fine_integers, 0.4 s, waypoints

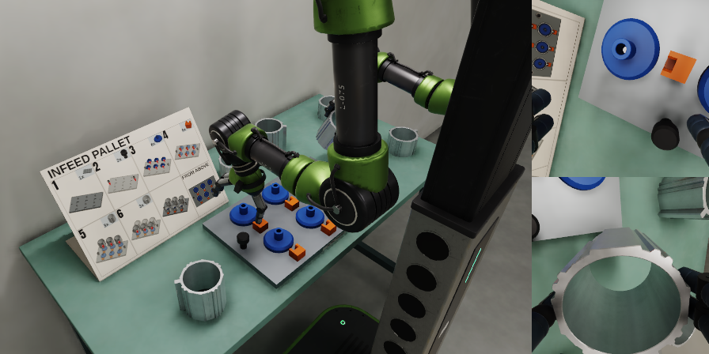R 336 -256 169, 47 -6 -88, 88 -2 47, 88, tips 0 -52 145, 12 53 147, -12 53 147. L 345 181 124, 34 -3 -94, -93 -18 -33, 113, tips 0 66 145, 12 -65 146, -12 -64 147. Base. Camera -265 731 864, 53 -57 -62, -73 -68 0
33574,-25601,16910,19654,18888,4247,8773,0,-5199,14532,1151,5285,14672,-1151,5283,14677,34519,18059,12371,-22335,18655,-4210,11338,0,6585,14550,1151,-6495,14650,-1152,-6431,14694,0,0,0

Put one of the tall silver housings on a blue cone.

34973,-20059,17136,28980,8641,3276,7328,0,-2618,14357,1151,3105,14580,-1152,3096,14581,32385,27747,12822,-29088,7222,-2689,11383,0,6613,14542,1152,-6440,14624,-1151,-6468,14685,7,4,0
